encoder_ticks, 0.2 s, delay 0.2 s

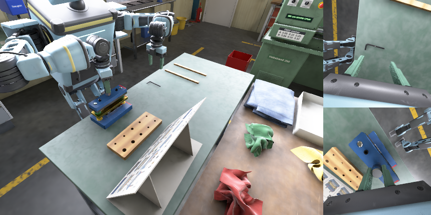R joints 118 36 -90 124 -83 91 -161, 374 -115 170, 1 0 -100, -93 36 -1, 26. L joints 107 60 -82 130 93 -96 -18, 373 252 151, 0 0 -100, 100 5 0, 70. Torso joints 457. Base. Camera 975 -494 660, -44 60 -67, 78 62 4
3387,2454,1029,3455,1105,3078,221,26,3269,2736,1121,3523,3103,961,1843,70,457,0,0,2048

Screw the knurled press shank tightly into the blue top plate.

3383,2453,1026,3455,1100,3076,221,0,3269,2736,1121,3523,3102,961,1843,70,457,0,0,2048
